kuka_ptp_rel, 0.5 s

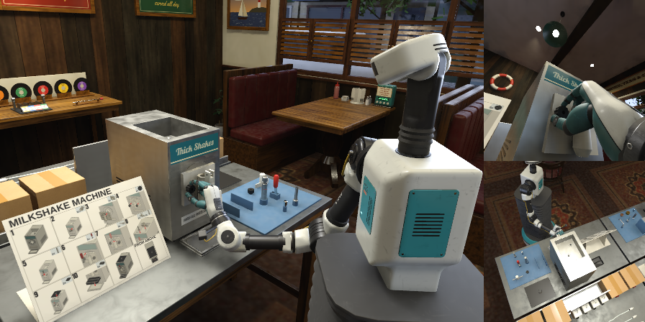R joints 11 16 76 -121 -60 141, 544 -391 217, 77 -64 0, -17 -19 97, 14, tips 26 27 124, 16 66 126, 6 45 69, -10 42 62, -22 41 56. Torso joints 336. Base. Camera 346 708 759, 2 -93 -36, -100 -4 3

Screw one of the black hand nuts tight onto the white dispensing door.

PTP_REL {A1 0.07, A2 -0.04, A3 -0.06, A4 -0.06, A5 0.01, A6 0.00}
GRIP(15.9)
SET_thumb({thumb_x -19.9, thumb_y 0.8, thumb_z 0.0})
SET_index({index_x 17.9, index_y -1.0, index_z -0.2})
